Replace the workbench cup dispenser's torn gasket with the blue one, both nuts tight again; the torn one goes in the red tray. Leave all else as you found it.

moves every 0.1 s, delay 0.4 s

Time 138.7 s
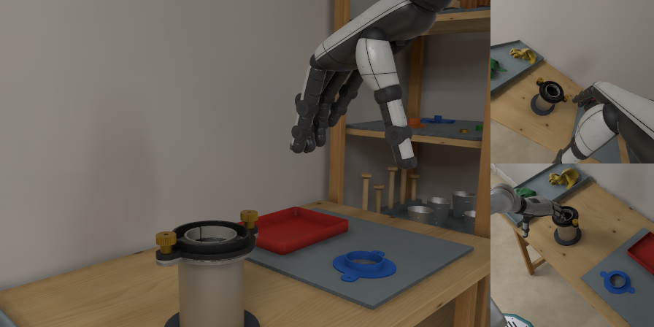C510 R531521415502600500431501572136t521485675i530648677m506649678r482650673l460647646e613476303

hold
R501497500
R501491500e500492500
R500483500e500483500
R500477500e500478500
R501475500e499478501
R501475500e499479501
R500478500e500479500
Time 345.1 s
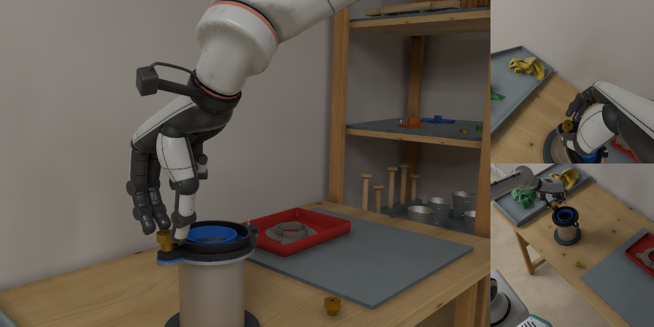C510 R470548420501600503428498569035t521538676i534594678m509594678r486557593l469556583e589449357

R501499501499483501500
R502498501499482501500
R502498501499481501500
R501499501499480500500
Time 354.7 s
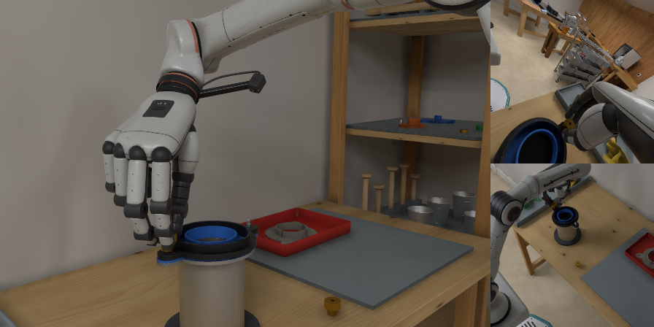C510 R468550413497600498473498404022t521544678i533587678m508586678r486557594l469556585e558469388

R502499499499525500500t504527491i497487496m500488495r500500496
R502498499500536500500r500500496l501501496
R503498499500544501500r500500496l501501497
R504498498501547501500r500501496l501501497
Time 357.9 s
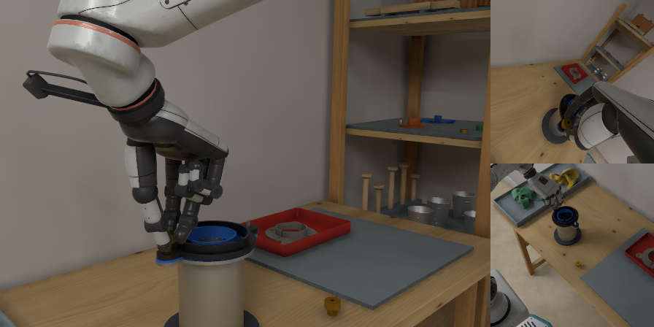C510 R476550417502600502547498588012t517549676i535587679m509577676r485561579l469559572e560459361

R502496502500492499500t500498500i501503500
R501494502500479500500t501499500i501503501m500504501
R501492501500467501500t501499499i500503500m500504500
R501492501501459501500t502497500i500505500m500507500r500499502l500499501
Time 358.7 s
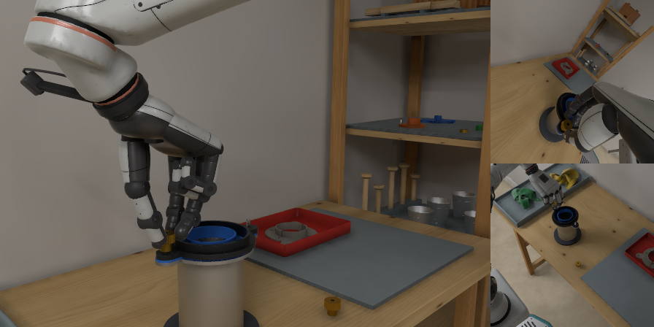C510 R476549418503600501547498588020t516544676i535590679m509582677r485561579l469559572e554463362

R502498500500457502500i499500500r500501505l500500504
R502498500500461502500r500500503l500500502
R502498500500467502500l500500502
R502499501500472502500i500499500r500499502l501500502
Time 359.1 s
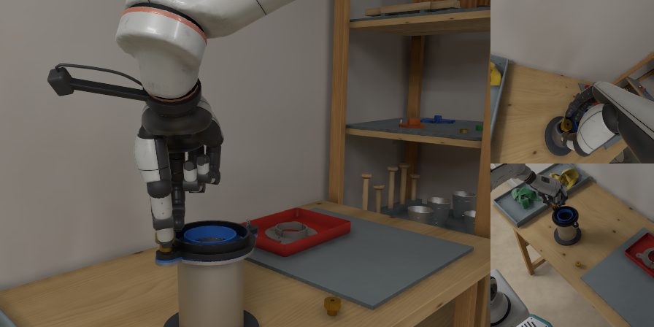C510 R473548420502600502479498598037t521537676i534595678m509595677r486558588l469556579e575453359

R502498502499476502500r500499502
R502498501499479501500l501499501
R502498501499482501500
R502499501499483501500
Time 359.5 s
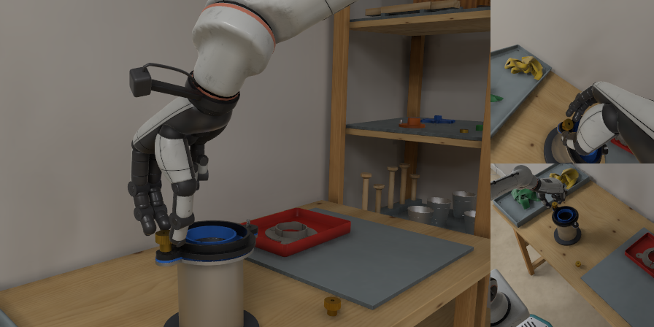C510 R471548419500600503430498572035t521539677i533595678m509594677r486558592l469557583e588449357

R502499501499483501500l500500501
R502499501499483501500
R501499500499482501500
R500499500499481500500
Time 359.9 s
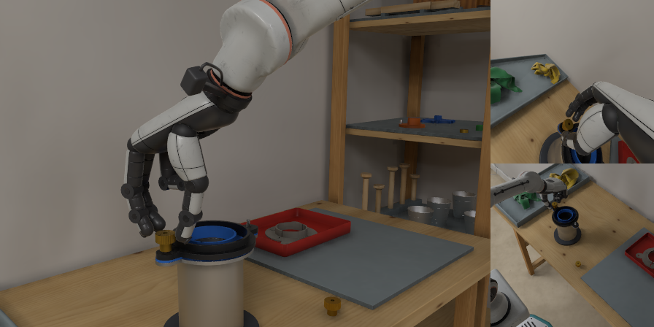C510 R470548419499600503412498547034t521539677i534594678m509594677r486557593l470556584e592449357

R500499500499480500500
R501499500498477501500
R501499500498475501500
R500499501498471500500
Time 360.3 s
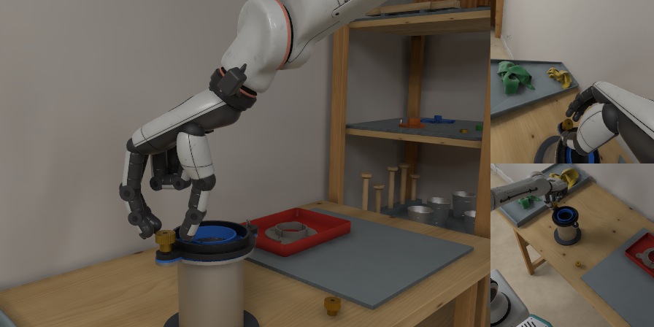C510 R469548418498600503402497522034t521539677i534594678m509594677r486557594l469556585e591449359

R500499500499467500500
R500501500498462500500
R501503500498457499500
R501505501498454499500
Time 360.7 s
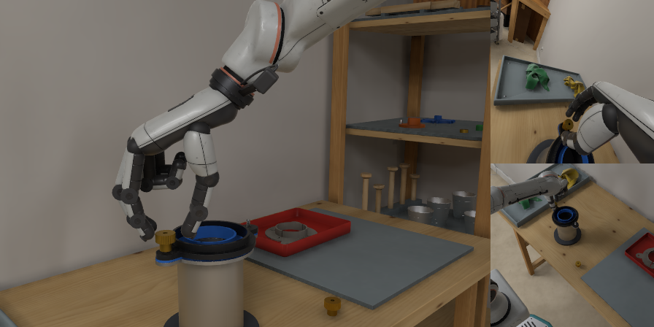C510 R468548417497600502401498486034t521539677i534594678m509594677r486557594l469556585e586450364

R501505500498453499500t500501500i500498500m500499500
R500503499498460499500t500505500i500495500m500496500
R500502499498469498500i500495500
R501500499498482498500t500504500i500494500m500496500
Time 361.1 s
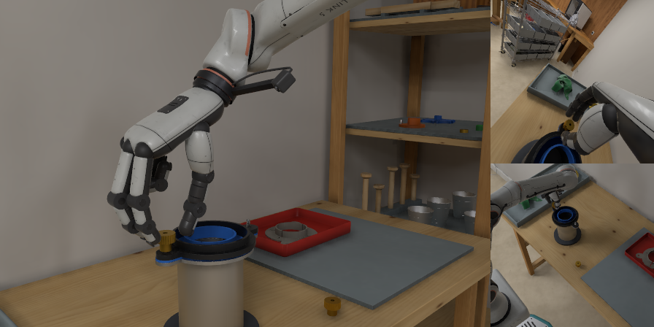C510 R467549414497600501426498433034t521539677i534594678m509594677r486557594l469556585e575456375

Rt500504500i500494500m500496500
Rt500504500i500494500m500496500
Rt500504500i500494500m500496500
Rt500502500i500494500m500495500
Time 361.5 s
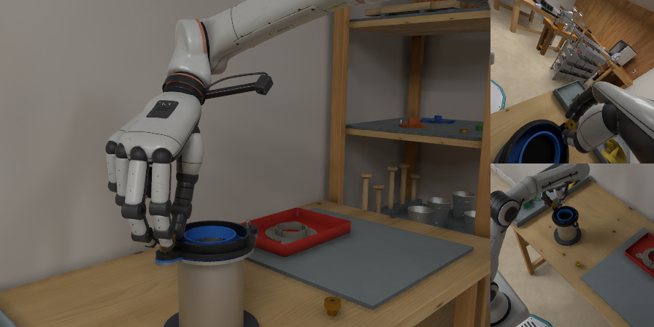C510 R468550412496600499471498404026t522543677i534589678m509591677r486557594l469556585e560466386

Rt499500500i500493500m500501500
Ri500493499
R501501500500509500500t500510497i499495498m500495498r500500499l501500499
R500501499500520500500t502520495i498493497m500490497r500500496l501500496
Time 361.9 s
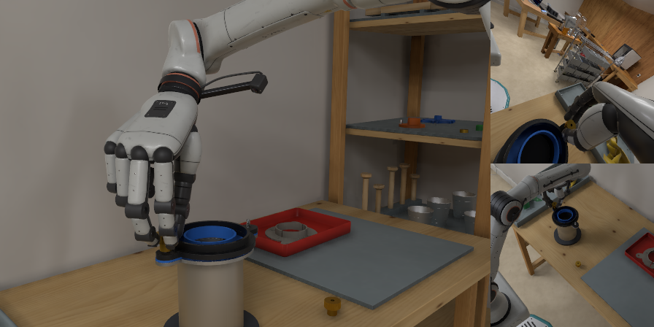C510 R469550412497600498473497404018t522545677i534582679m509587678r486557594l469556585e558468387

R501500499500532500500t502528491i496490495m500485495
R501500499500542501500i497491496r500500496l501501496
R500499498500546501500t500522492i498491496m499489495r500500496l501501496
R500499499500545501500m499488495r500500496
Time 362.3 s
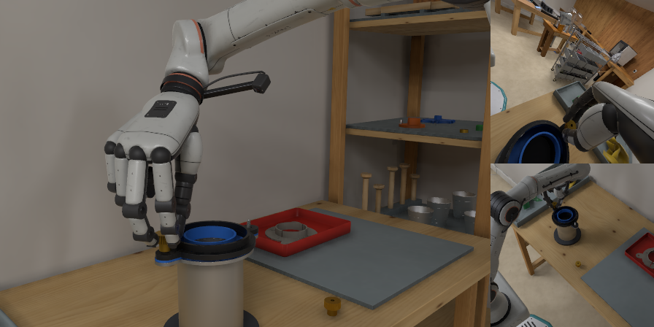C510 R468550412498600498464498407013t522547676i534575678m509587678r486557593l470556584e559467387

R500499499501542502500i498492497r500501496l500501497
R500499500502537502500t500523492r500501496l500501497
R500499500502533501500
R500500501501528501500m500486494r499501496l500501497
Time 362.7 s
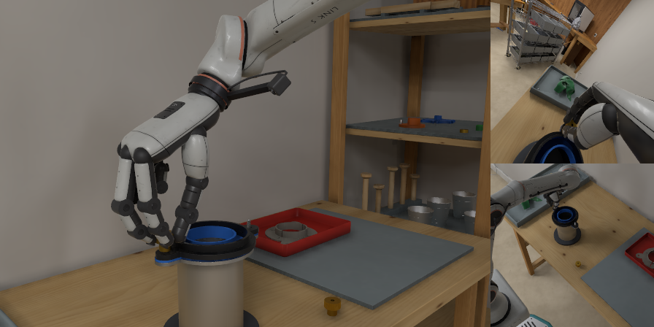C510 R467551414499600499417498444008t524551676i534574677m508585677r486557587l470557579e572457377

R500500501501524501500
R500500501502521500500
R500500501502519500500r500502499l500501499
R501500502501518500500
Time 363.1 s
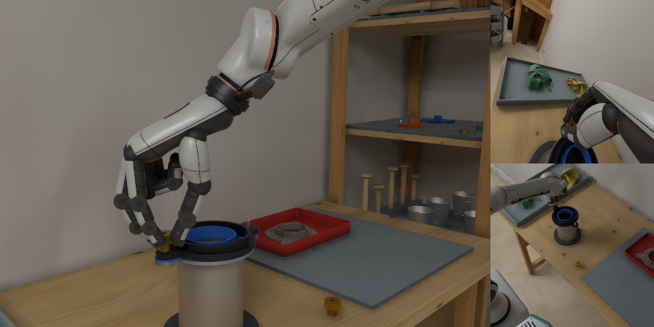C510 R467550416498600500400498495009t524550676i534575677m508586678r486558583l470558575e584451365

R501500502501518500500
R501500502501517499500
R501501502501516499500
R501501502500516499500
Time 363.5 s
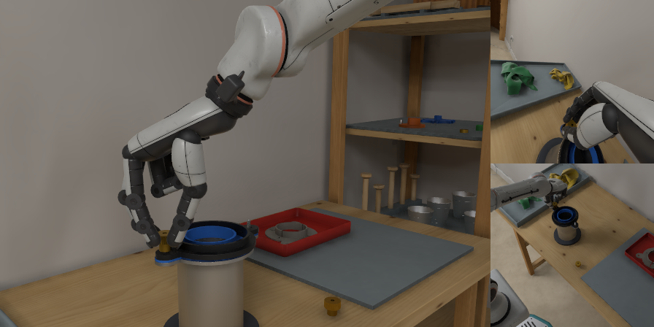C510 R467550417497600501404497526011t524549677i534575678m509588679r486560580l469559573e589450360

R501501502500518499500
R501501503501520499500
R502501502501523499500
R502501503500528499500
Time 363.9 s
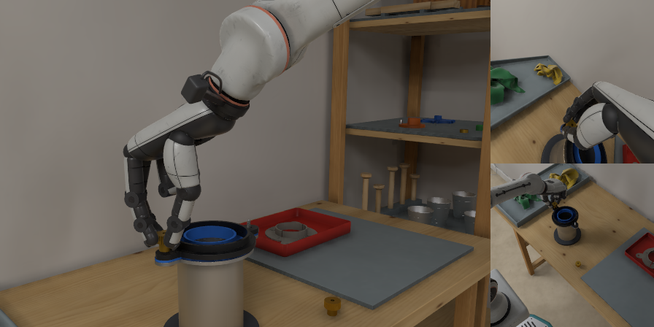C510 R468550418498600502413497550012t524549677i534576678m509588679r486560580l469560573e590449358

R502501503500533499500t501524491m499482492r499501499
R502501503501539499500
R502500503501543498500
R503500503500546498500
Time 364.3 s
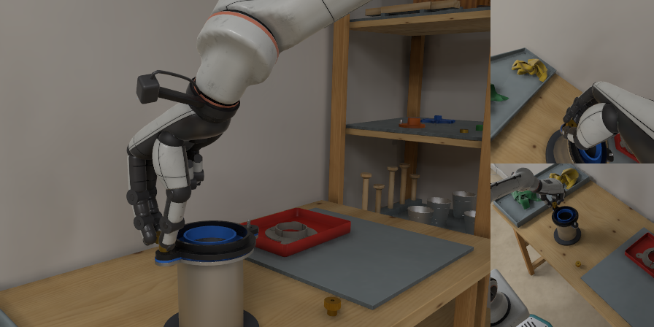C510 R469550419498600502434497575012t524549677i534576678m509588679r486560580l469560573e588450357

R503501503500547498500
R504501503500547498500
R504501502499547498500
R504501501499544498500
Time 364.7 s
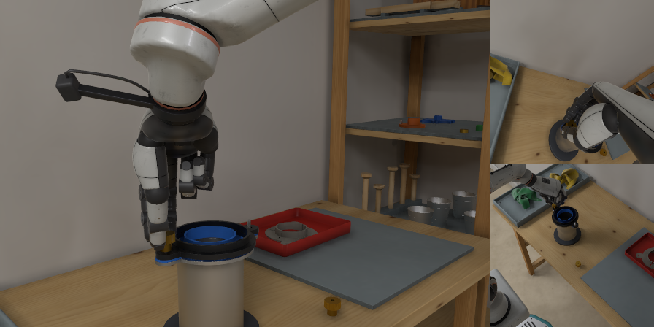C510 R471550420499600503486497599012t525549676i534576678m508588678r485561579l469560573e577452358

R504501500499536498500
R504500500499525499500t499516495i498495498m500491496
R503499500499512499500t500503500i500499500m500498500
R504498499499500499500t500499500i500501500m500501500
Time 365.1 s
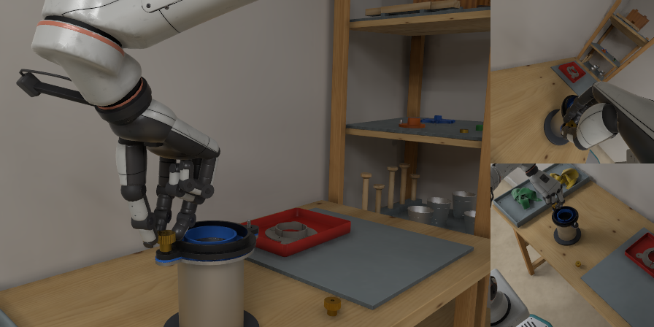C510 R474550418501600502553498585012t526548677i534575677m508586678r485561579l469560573e556462362

R504496497499486499500i500502500m500502500
R505494496499474499500t500500499i500503500m500502500
R505493496499463500500t499499499i500502500m500503500
R504494497499456500500t497495499i500510499m500507499r500498503l501498503
